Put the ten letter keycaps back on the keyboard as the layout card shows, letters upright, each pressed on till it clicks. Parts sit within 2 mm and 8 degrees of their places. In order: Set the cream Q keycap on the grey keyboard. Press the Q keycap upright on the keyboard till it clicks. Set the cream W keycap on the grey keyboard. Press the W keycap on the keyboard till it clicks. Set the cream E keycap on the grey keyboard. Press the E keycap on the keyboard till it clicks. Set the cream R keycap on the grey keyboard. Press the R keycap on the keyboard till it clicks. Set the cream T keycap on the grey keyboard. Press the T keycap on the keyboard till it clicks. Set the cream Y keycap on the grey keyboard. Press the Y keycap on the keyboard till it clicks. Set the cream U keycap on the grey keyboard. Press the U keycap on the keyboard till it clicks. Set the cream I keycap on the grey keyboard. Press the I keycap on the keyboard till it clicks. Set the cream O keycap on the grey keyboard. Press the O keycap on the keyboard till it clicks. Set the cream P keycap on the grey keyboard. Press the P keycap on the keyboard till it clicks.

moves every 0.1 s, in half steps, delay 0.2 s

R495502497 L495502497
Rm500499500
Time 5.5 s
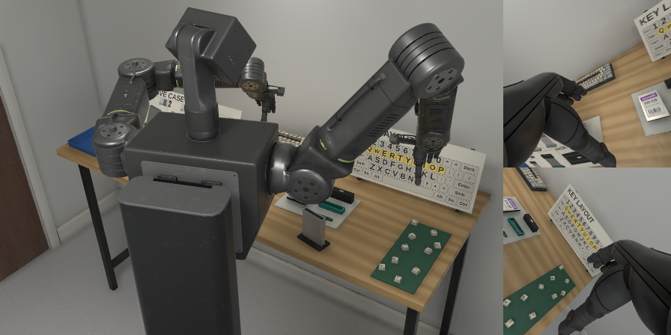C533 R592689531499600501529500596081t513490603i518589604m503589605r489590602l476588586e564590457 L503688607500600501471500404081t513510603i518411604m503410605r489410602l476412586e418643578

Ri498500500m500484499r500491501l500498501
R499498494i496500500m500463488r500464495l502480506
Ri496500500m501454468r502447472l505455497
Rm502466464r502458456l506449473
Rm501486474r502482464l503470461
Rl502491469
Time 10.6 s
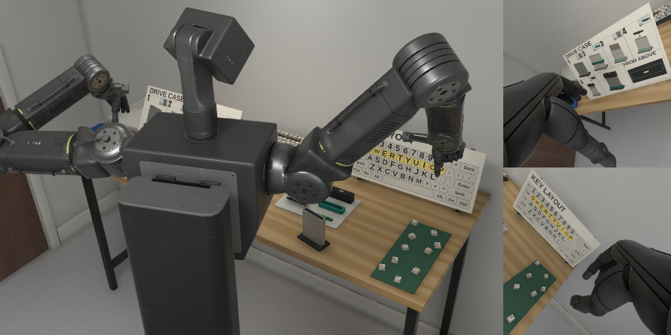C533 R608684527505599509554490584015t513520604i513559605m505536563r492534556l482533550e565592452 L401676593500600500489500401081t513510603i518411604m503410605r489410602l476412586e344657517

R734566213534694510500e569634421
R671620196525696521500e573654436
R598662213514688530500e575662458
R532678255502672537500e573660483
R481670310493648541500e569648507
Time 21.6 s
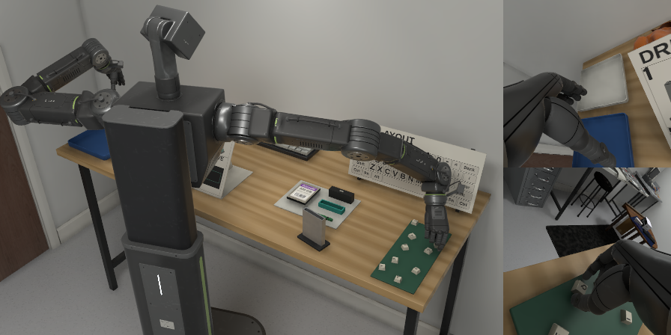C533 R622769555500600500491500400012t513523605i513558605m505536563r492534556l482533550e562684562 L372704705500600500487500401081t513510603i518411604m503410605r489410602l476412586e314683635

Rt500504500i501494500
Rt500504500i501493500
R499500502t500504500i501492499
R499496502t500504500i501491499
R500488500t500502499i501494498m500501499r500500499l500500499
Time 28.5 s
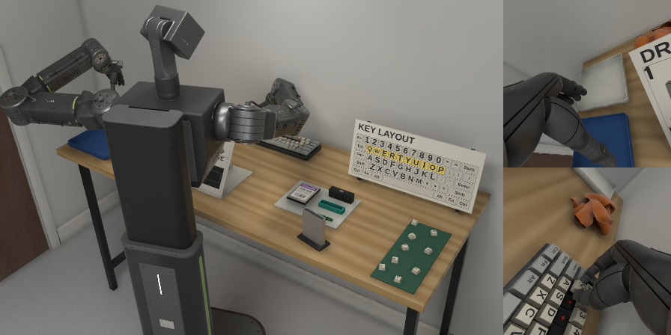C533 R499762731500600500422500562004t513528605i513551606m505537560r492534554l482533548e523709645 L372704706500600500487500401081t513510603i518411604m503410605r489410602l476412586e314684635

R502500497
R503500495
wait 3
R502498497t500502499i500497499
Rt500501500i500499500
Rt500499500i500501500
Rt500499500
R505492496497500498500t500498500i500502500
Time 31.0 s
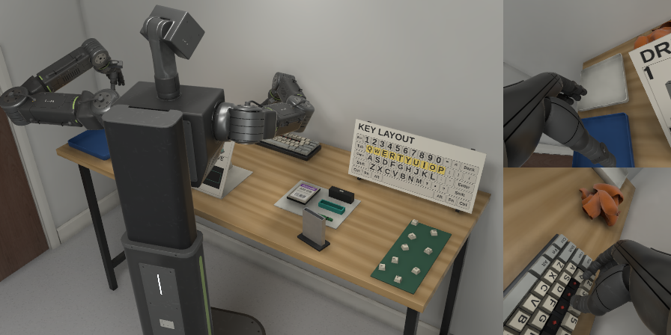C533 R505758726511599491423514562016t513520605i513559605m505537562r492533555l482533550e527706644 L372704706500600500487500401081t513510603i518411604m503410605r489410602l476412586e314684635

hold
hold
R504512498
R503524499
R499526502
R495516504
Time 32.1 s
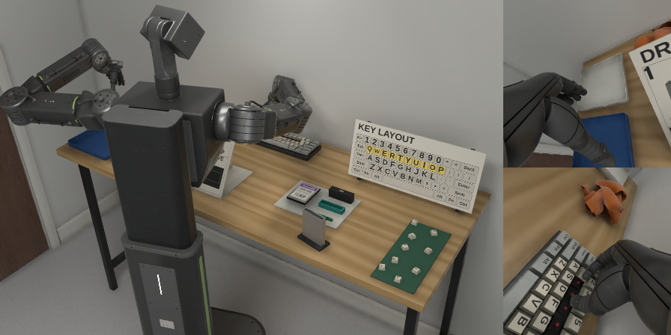C533 R504761727511599491423514562015t513520605i513558605m505537562r492533555l482533550e525707645 L372704706500600500487500401081t513510603i518411604m503410605r489410602l476412586e314684635

R494500501i499502500
R498494499i499503501
R501486498i499504501
R501484498
R501484498i500501500
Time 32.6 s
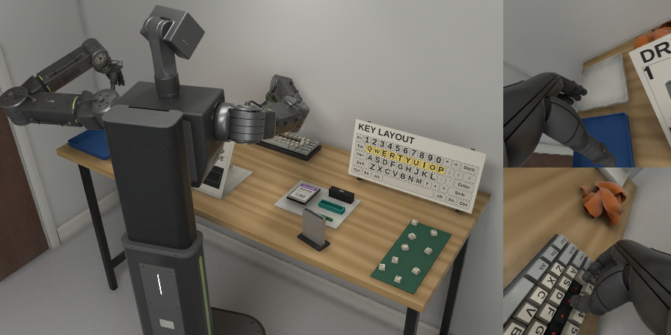C533 R503761728511599491423514562015t513520605i513557605m505537562r492533555l482533550e523707646 L372704706500600500487500401081t513510603i518411604m503410605r489410602l476412586e314684635

R501488498i500499500
hold
hold
hold
hold
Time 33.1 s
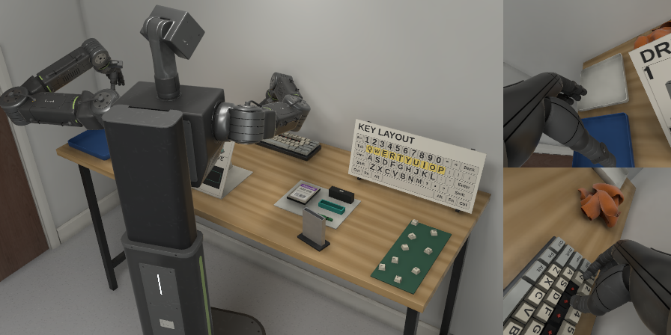C533 R503759728511599491423514562016t513520605i512559606m505537562r492533555l482533550e524706646 L372704706500600500487500401081t513510603i518411604m503410605r489410602l476412586e314684635

R501506496
R501514496
R501522496
R501526496
R501520496
hold
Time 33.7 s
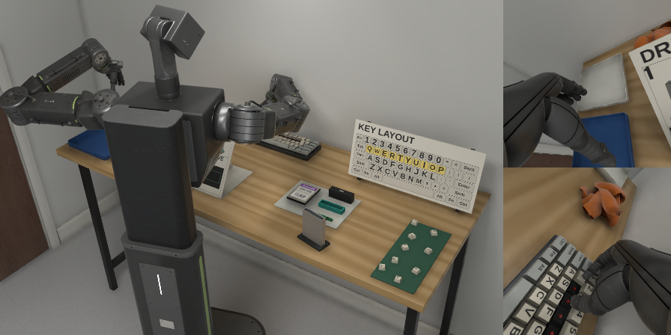C533 R503761728511599491423514562016t513520605i512559606m505537562r492533555l482533550e523707646 L372704706500600500487500401081t513510603i518411604m503410605r489410602l476412586e314684635

Ri500501500
hold
hold
Ri501502501
R504510493500500500500i501503501
R505498492504500505500
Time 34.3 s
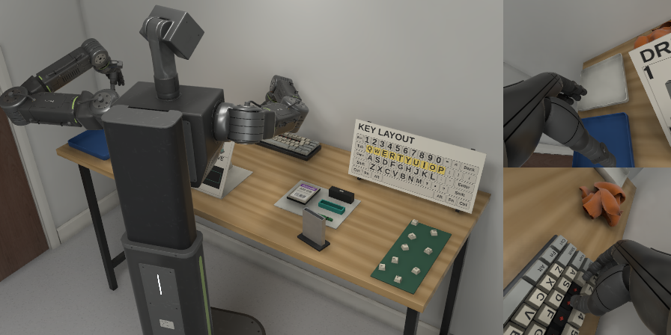C533 R502762728510599492423513562015t513520605i512557605m505537562r492533555l482533550e523707646 L372704705500600500487500401081t513510603i518411604m503410605r489410602l476412586e314684635

R508486488508500510500i500503501e530504479
R515476477512504515500i500503501
R522468459515510517500
R536468430512520515500i500499500
R551476404508528510500
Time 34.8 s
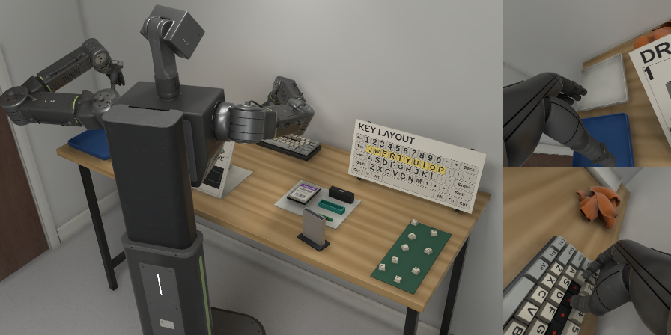C533 R503760727505600496423507563016t513520605i513560606m505537562r492533555l482533550e527708643 L372705706500600500487500401081t513510603i518411604m503410605r489410602l476412586e314684635

R566484378502538504500
R576492359501542503500
R581498347499546502500
R581502340499548502500
R581504340499548502500e575454331
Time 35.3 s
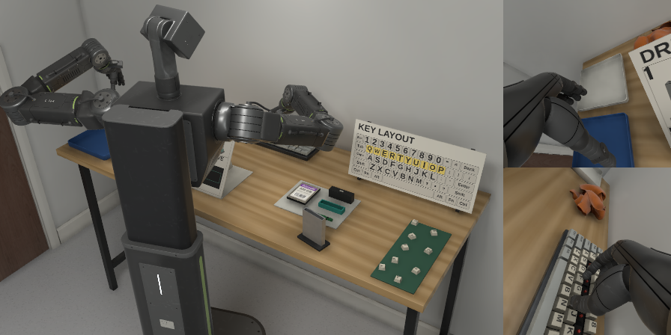C533 R516756705501600501440500580016t513520605i513560606m505537562r492533555l482533550e551711615 L372704706500600500487500401081t513510603i518411604m503410605r489410602l476412586e314684635

R580500342499550502500
R580498342499548502500
R581496340496550502500
R581494340497548501500
R580496342497548501500
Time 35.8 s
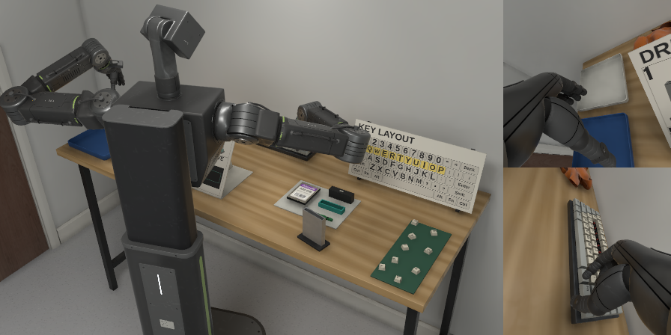C533 R530756678500600501466499594016t513520605i513559606m505537562r492533555l482533550e561703590 L372704705500600500487500401081t513510603i518411604m503410605r489410602l476412586e314683635

R579494344499548502500
R579494344499548502500
R578494341499550502500
R577496340497550501500e453382404
R576498344497548501500e446408404
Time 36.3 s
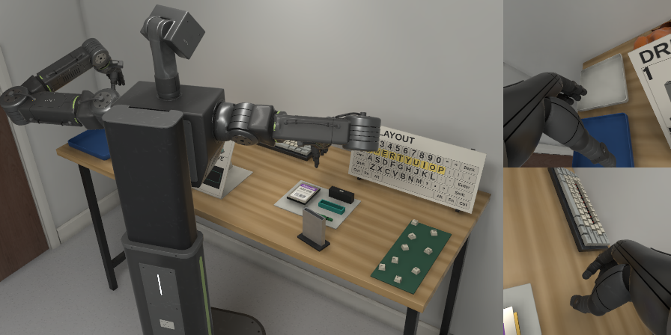C533 R545756649500600501498499600016t513520605i513559606m505537562r492533555l482533550e563680563 L372704705500600500487500401081t513510603i518411604m503410605r489410602l476412586e314683635

R575498346499548502500
R573500345499546502500
R573500342499544502500
R572502339500542500500
R573502338498540499500
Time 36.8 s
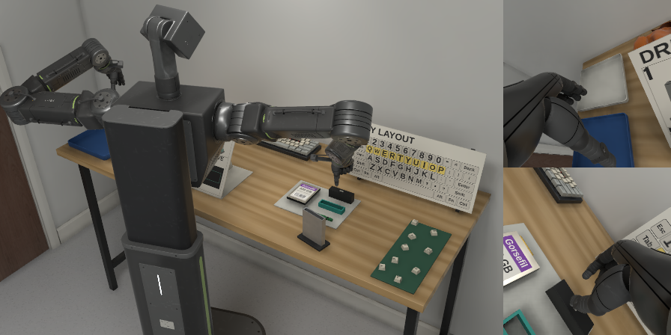C533 R560755620500600501529499596016t513520605i513559606m505537562r492533555l482533550e553661545 L372704705500600500487500401081t513510603i518411604m503410605r489410602l476412586e314683635

R572502339498538499500
R571500341497536501500
R570502343499532502500
R570502343500530500500
R571502341500528500500
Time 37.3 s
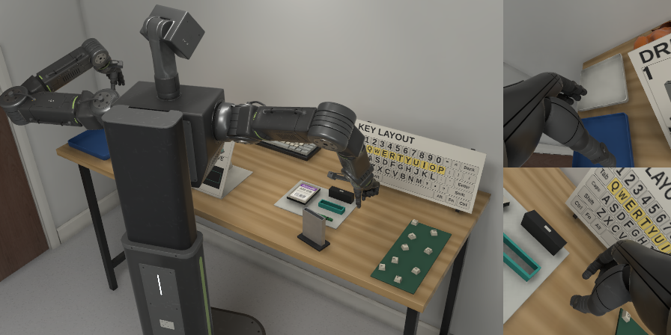C533 R575756586500600500554500584016t513520605i513559606m505537562r492533555l482533550e537654528 L372704705500600500487500401081t513510603i518411604m503410605r489410602l476412586e314683635

R571500341498528499500
R571500341498528499500
R567502343498528499500
R564506348498526499500
R558512356498524499500
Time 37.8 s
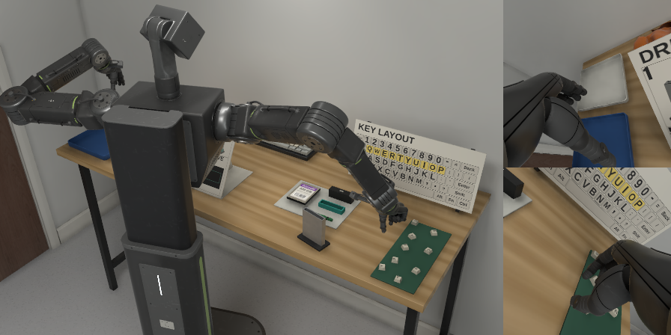C533 R587756559500600501567500574016t513520605i513559606m505537562r492533555l482533550e533653526 L372704705500600500487500401081t513510603i518411604m503410605r489410602l476412586e314683635

R551524378498520499500
R542536403498516499500
R531544434
R521546461498506499500
R512534482
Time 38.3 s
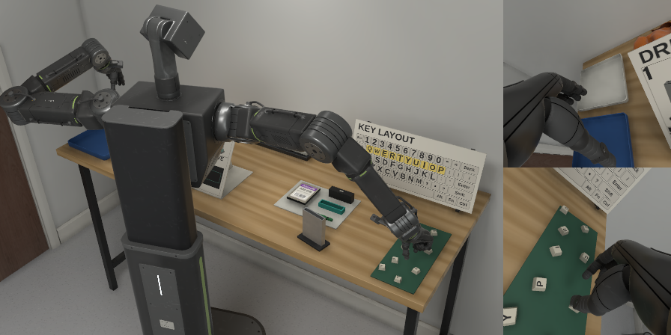C533 R598760534500600501577500564016t513520605i513559606m505537562r492533555l482533550e535659525 L372704705500600500487500401081t513510603i518411604m503410605r489410602l476412586e314683635

hold
R501508498
hold
hold
hold
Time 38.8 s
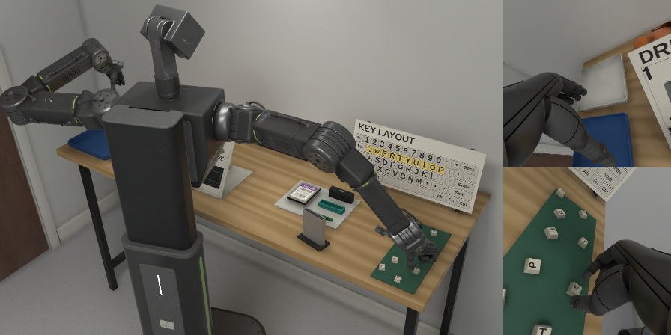C533 R600765531500600500578500562016t513520605i513559606m505537562r492533555l482533550e537666525 L372704705500600500487500401081t513510603i518411604m503410605r489410602l476412586e314683635

hold
hold
R499500502
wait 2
R499510502500498500500
R501518503499494502500
R502522501
R503520499
hold
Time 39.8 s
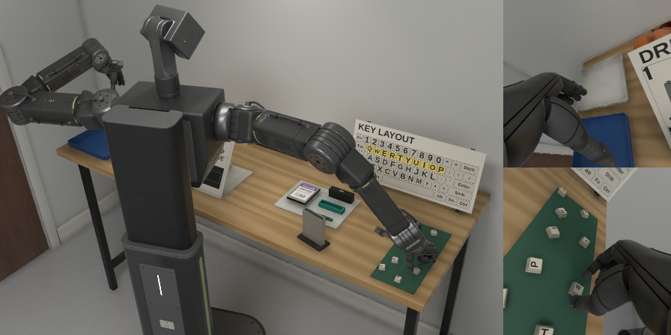C533 R600767531500600500577500564016t513520605i513559606m505537562r492533555l482533550e538667525 L372704705500600500487500401081t513510603i518411604m503410605r489410602l476412586e314683635

hold
hold
hold
hold
Rt500506500i500493500
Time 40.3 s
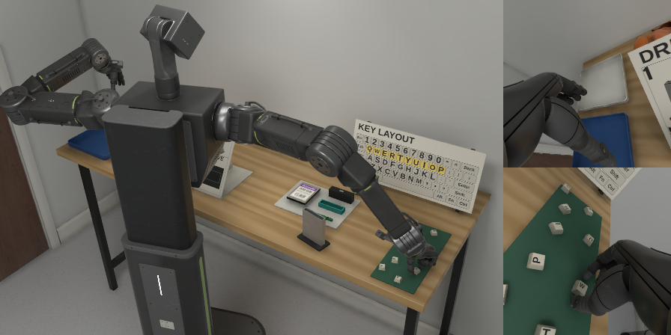C533 R600769531500600500576500565016t513520605i513560606m505537562r492533555l482533550e538669525 L372704705500600500487500401081t513510603i518411604m503410605r489410602l476412586e314683635

R498502499
R498502499500500500500t500505500i500492500
Rt500505500i501490499
Rt500505500i501489499
R498504499500500500500t499505500i501488499
Ri501489499
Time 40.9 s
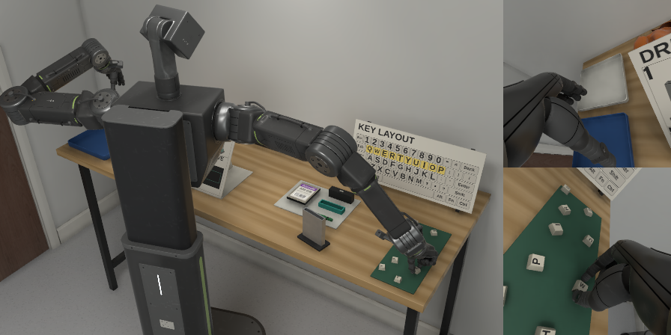C533 R600769531500600500576500565006t513527605i513555607m505537562r492533555l482533550e538669525 L372704705500600500487500401081t513510603i518411604m503410605r489410602l476412586e314683635

R499502497t500503499i501492498r500500499l500500499
R498498496i501493497m500500499
R498490496m500500498r500501498l500500498
R498478499i501494498
R499466502
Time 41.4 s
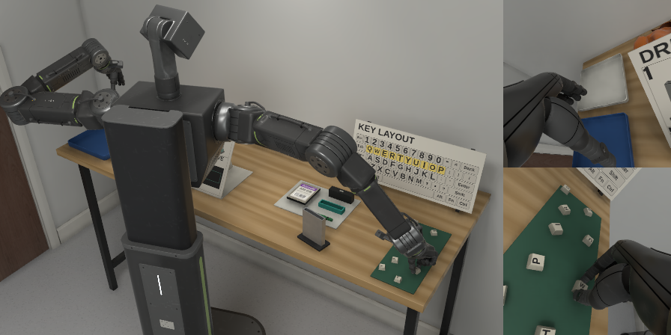C533 R600769531500600500576500564004t512527605i513551606m505537562r492534555l482533549e538669525 L372704705500600500487500401081t513510603i518411604m503410605r489410602l476412586e314683635

R501470503
hold
hold
hold
hold
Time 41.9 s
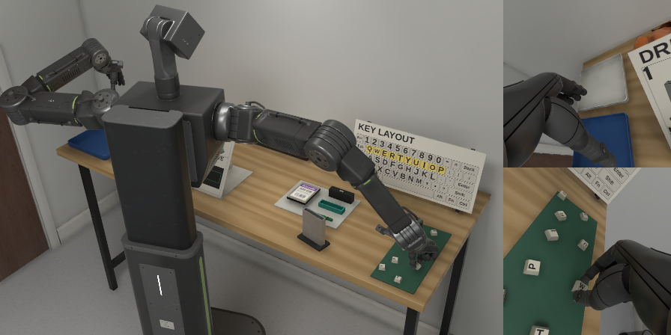C533 R600764531500600500576500564005t512526605i513550606m505537560r492534553l482533548e537665525 L372704705500600500487500401081t513510603i518411604m503410605r489410602l476412586e314683635

R492480516
R483462537
R472454568500498500500t502504499
R462456597t501504499
R454468625500496500500i501496499
R448478645500494500500
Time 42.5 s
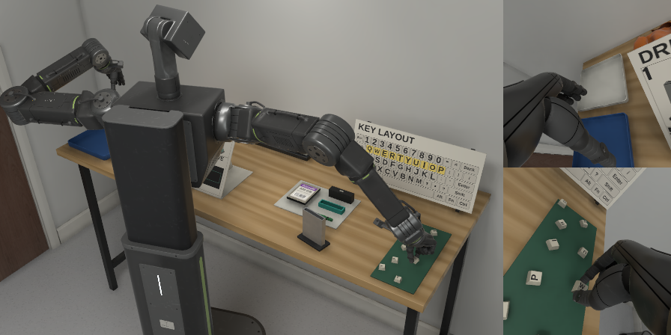C533 R598760535500600500576500564005t512526605i513550606m505537560r492534553l482533548e536660525 L372704705500600500487500401081t513510603i518411604m503410605r489410602l476412586e314683635

R443488656
R441492660502494501500
R438498660
R436502659502494501500
R434504662e527548503
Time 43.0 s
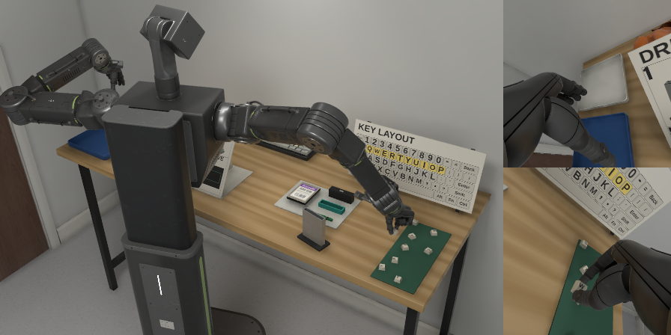C533 R589756562500600499575500566005t513526605i513550606m505537560r492534553l482533548e533654525 L372704705500600500487500401081t513510603i518411604m503410605r489410602l476412586e314683635

R431504663500494500500
R431500663500494500500
R431498663
R431496660503494499500
R429494659
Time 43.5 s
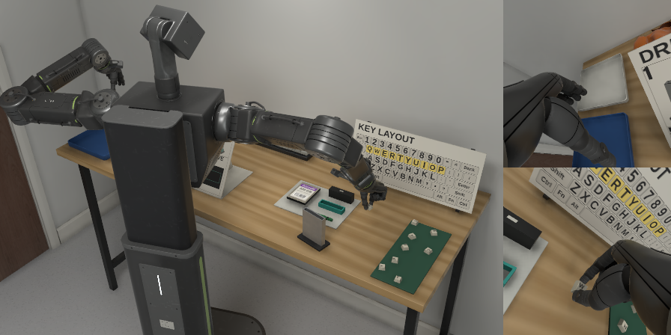C533 R575757596500600499572501569005t513526605i513550606m505537560r492534553l482533548e540665528 L372704705500600500487500401081t513510603i518411604m503410605r489410602l476412586e314683635

R427492658503494499500
R426492657
R423494658500494500500
R420496658
R418496654500494500500
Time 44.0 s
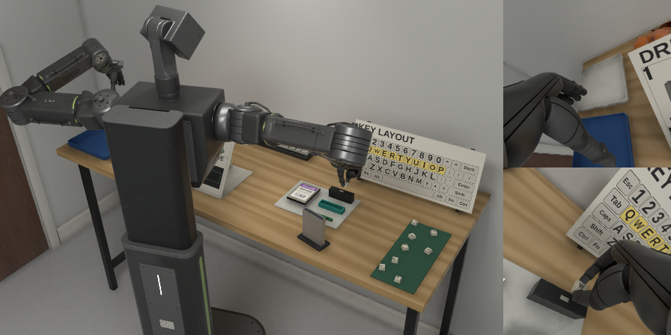C533 R563756623500600500570500571005t513526605i513550606m505537560r492534553l482533548e553674541 L372704705500600500487500401081t513510603i518411604m503410605r489410602l476412586e314683635

R416496653
R413494651501494498500
R411494650e512540682
R410494649503494499500e494534680
R410496649e480528676
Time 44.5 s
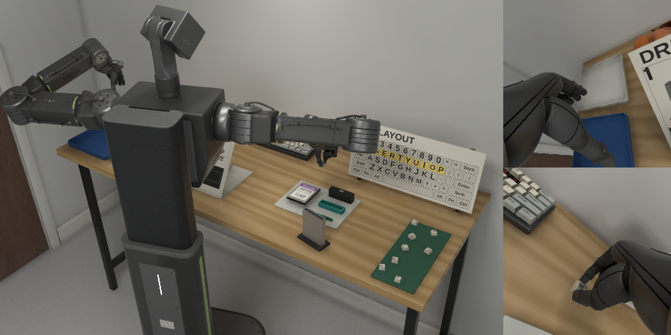C533 R548756653500600499568501573005t513526605i513550606m505537560r492534553l482533548e564685572 L372704706500600500487500401081t513510603i518411604m503410605r489410602l476412586e314683635

R412500648502494501500e465524671
R413502646
R412502645500494500500e437508662
R409500646e421486664
R408498648503496499500e410480656
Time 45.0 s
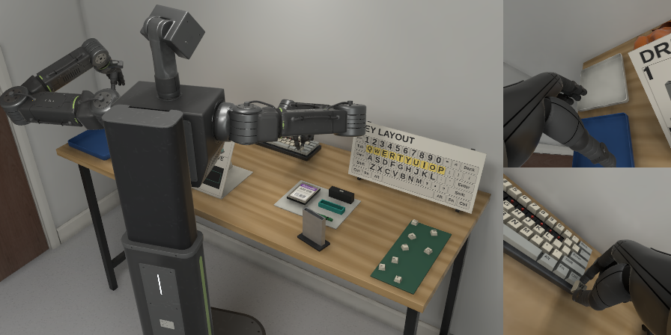C533 R532756682500600499566501575004t513526605i513550606m505537560r492534553l482533548e561691606 L372704706500600500487500401081t513510603i518411604m503410605r489410602l476412586e314683635

R408496648503496499500e399486642
R411498640503494499500e395498623
R414504630
R428510610
R445516588
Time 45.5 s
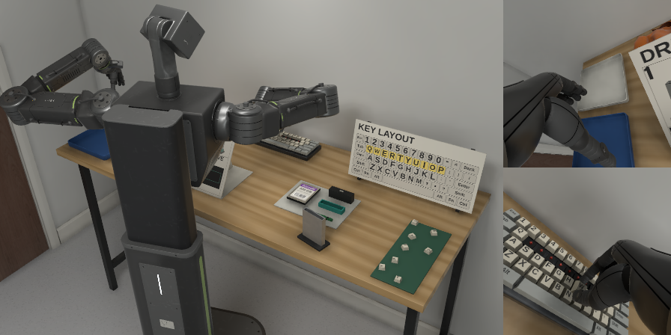C533 R514756710500600499564501577004t513526605i513550606m505537560r492534553l482533548e544689635 L372704706500600500487500401081t513510603i518411604m503410605r489410602l476412586e314683635

R463520560503498499500
R481522536
R493516517
hold
R502504501
